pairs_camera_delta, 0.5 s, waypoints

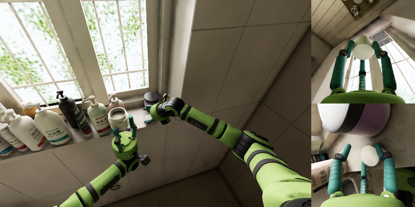R -38 64 729, -50 22 84, 86 3 51, 65. L -104 55 391, 0 -76 -65, 92 -26 31, 52. Camera 550, 0 -76 -65

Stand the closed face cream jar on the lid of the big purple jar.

R: position x=+7 y=-28 z=-34 rotation rx=+0.1 ry=+0.0 rz=+0.0 grip=-17 | L: position x=+0 y=+0 z=+0 grip=-16
